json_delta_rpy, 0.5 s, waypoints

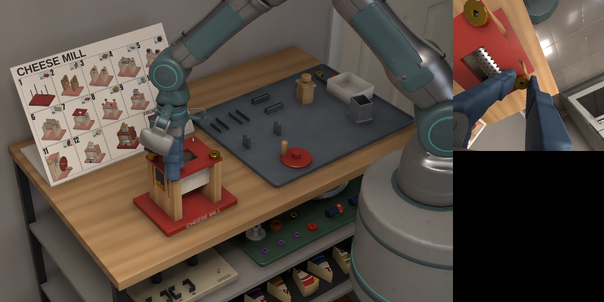R 379 437 154, -8 7 -99, -74 66 11, 24. Base. Camera -759 1073 1165, 67 -46 -59, -56 -83 1

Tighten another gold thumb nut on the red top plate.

{"arm": {"position": {"x": 7.4, "y": 5.3, "z": 0.4}, "rotation": {"roll": 0.0, "pitch": -0.1, "yaw": -35.4}, "grip": 0.00}, "base": {"forward": 0.1, "left": -0.2, "turn_left": 0.0}}
